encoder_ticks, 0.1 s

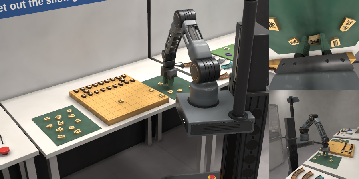R joints 78 45 103 0 31 72, 157 -445 36, 0 0 -100, -52 86 0, 32. Torso joints 495. Base. Camera 518 1542 968, -7 -90 -44, -100 9 -3
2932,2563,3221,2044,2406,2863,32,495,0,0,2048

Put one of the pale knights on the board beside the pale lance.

2916,2494,3262,2044,2435,2878,25,495,0,0,2048
